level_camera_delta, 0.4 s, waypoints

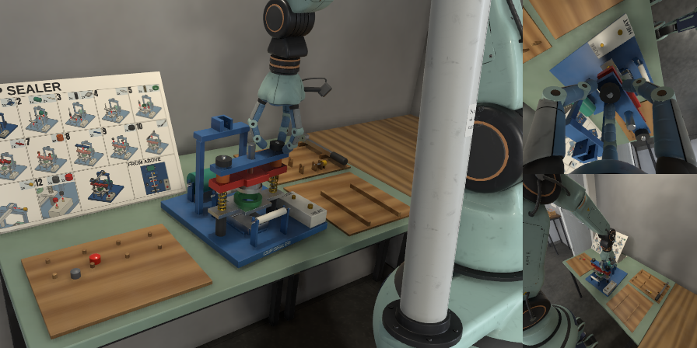R 61 376 957, 0 100 0, -35 0 -94, 42, tips 0 -29 146, 25 14 146, -25 15 146. Base. Camera 571, 3 43 90, 100 -7 0

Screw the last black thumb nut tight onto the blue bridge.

R500499500501415500501t500499500i500500500m500500500 B500500500
